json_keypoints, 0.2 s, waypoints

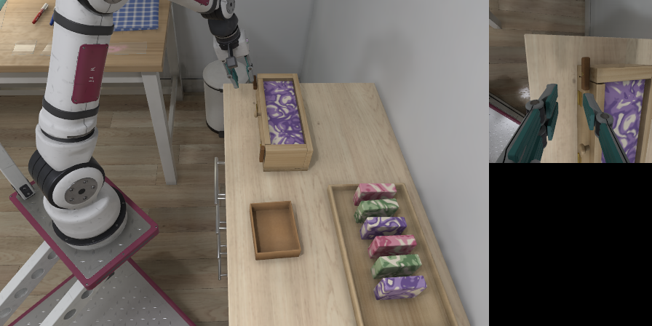R 849 -3 968, 27 -12 -96, 67 -69 28, 33. Camera 203 -562 1663, 48 39 -79, 67 -74 4
{"arm": {"points": [817.1, 12.1, 1082.6, 831.6, 15.8, 960.6, 867.1, -21.2, 975.3]}}

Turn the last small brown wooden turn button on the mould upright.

{"arm": {"points": [825.6, 6.1, 1047.4, 840.3, 9.6, 925.4, 875.8, -27.4, 940.3]}}
